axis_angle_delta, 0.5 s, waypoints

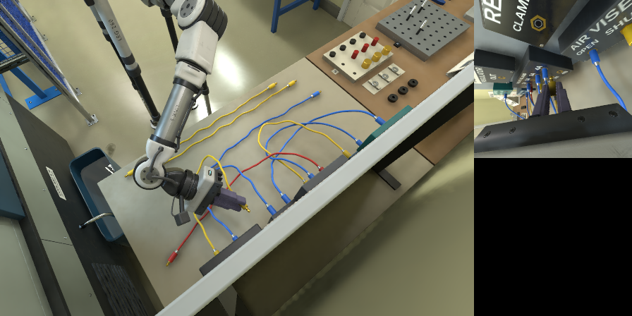R 931 -163 156, 65 60 -47, 8 -67 -74, 14. Base. Camera 1066 -259 769, -35 24 -90, 58 82 -1

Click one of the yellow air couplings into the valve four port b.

position: 1.7 3.5 -5.4; rotation: 0.49 0.01 -0.87 4.8; gripper: 0.0
base: 0.0 0.0 0.0
